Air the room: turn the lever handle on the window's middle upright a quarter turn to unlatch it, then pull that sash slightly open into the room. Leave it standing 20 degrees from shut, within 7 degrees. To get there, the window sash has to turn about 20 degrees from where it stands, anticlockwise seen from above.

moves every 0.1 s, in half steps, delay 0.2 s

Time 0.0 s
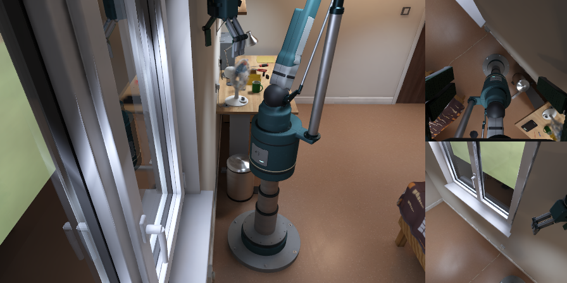C535 R509606562500600500434500575164e627556668

hold
R502500498
R505502495500500502500
R513502488499502504500
R521504480497502505500
R525506470496502507500
R526508463496504509500
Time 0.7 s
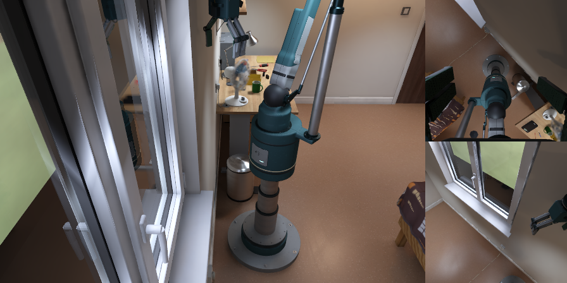C535 R511606560499600500435499576164e627557670

R528512455494506511500
R530516447493504513500
R529518439493504513500
R529518431491506514500
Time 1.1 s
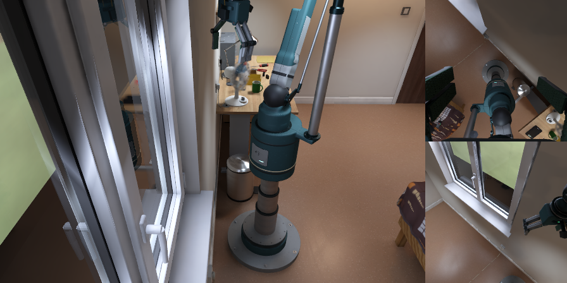C535 R516608552490600498437495578164e623558678

R528520428491506514500
R524522425489506514494
R519524420489506514500
R519524422490504516489
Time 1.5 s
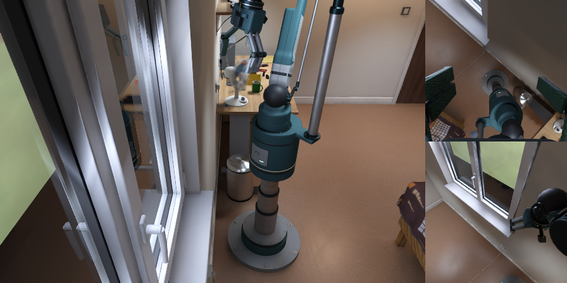C535 R523612537477597496442490581164e612558684

R515524421490504516500
R511526421491506514485
R511528421491506514500
R509526418490504516481
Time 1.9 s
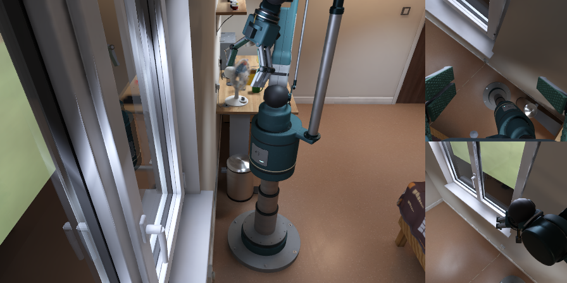C535 R527618520464593493448486584164e599554681

R509524420490504516500
R505526419490504516495
R503526419490506516500
R503526421491506514496
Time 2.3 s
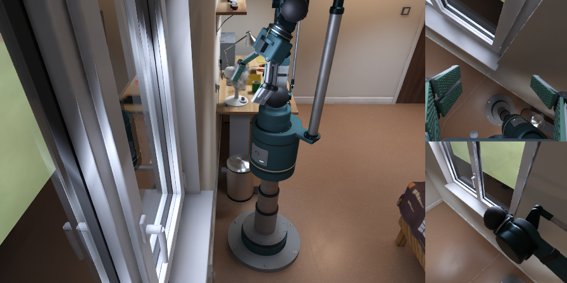C535 R529624502451587490455484588144e591550669

R501526420493504515500
R499526420492504517495
R499526420490506516500
R498526422492506517496
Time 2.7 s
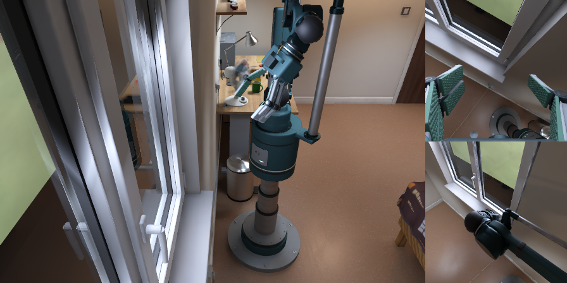C535 R529629484439579489462483591135e586546652

R498526424492504517500
R496526423492504517495
R492526421492506517500
R493526419492506517495
